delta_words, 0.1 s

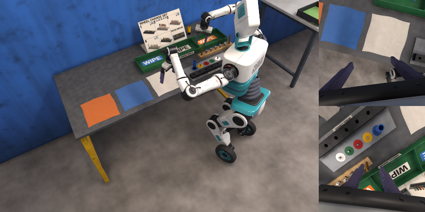R 241 1278 1770, -10 99 11, -96 -13 26, 54. L -43 1245 1355, -16 98 13, 64 0 76, 128. Base. Camera 2264, -6 76 65, 100 8 0

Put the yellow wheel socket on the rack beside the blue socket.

R right 2 up 3 away 15 tipnear 4 cw 7 L right 0 B500500500
